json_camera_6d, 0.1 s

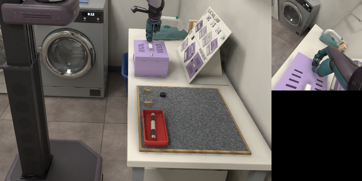R 71 -274 1593, -5 87 49, 2 -49 87, 17, tips 15 30 124, 24 61 125, 6 62 124, -10 43 56, -22 41 51. Base. Camera 685, 5 -86 -50
{"arm": {"position": [0.071, -0.274, 1.593], "rotation": [-0.998, -0.059, -0.005, 0.024, -0.488, 0.872], "gripper": 0.017, "thumb": [0.015, 0.030, 0.124], "index": [0.024, 0.061, 0.125], "middle": [0.006, 0.062, 0.124], "ring": [-0.010, 0.043, 0.056], "little": [-0.022, 0.041, 0.051]}, "base": [0.000, 0.000, 0.000]}

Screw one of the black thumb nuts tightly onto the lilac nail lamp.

{"arm": {"position": [0.070, -0.273, 1.593], "rotation": [-0.768, -0.359, 0.530, 0.637, -0.356, 0.684], "gripper": 0.002, "thumb": [0.017, 0.049, 0.118], "index": [0.022, 0.052, 0.122], "middle": [0.005, 0.052, 0.120], "ring": [-0.010, 0.044, 0.056], "little": [-0.021, 0.041, 0.051]}, "base": [0.000, 0.000, 0.000]}
